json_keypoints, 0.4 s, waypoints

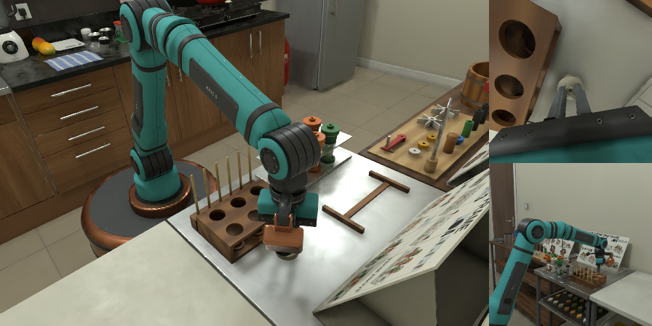R 787 -296 27, 0 0 -100, 94 34 0, 17. Camera 997 -751 570, -46 69 -56, 85 52 -5
{"arm": {"points": [787.2, -296.4, 146.8, 770.0, -302.7, 26.8, 804.7, -290.1, 26.9]}}

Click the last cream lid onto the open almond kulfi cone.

{"arm": {"points": [785.4, -289.6, 186.4, 776.3, -293.2, 66.4, 795.1, -286.4, 66.4]}}
